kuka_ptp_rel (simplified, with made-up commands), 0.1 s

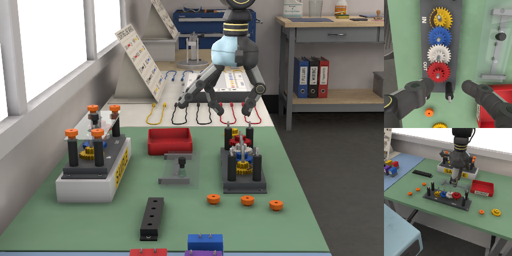R joints 15 31 23 125 -25 27 12, 586 44 150, 2 1 -100, 96 27 3, 42, tips 0 -33 176, 30 124 157, 0 32 178, -30 125 157. Torso joints 566. Base. Camera 284 1317 462, 29 -92 -27, -95 -30 -1

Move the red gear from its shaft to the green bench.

PTP_REL {A1 -0.68, A2 0.88, A3 -1.12, A4 0.36, A5 -0.79, A6 -1.41, A7 0.53}
GRIP(41.7)
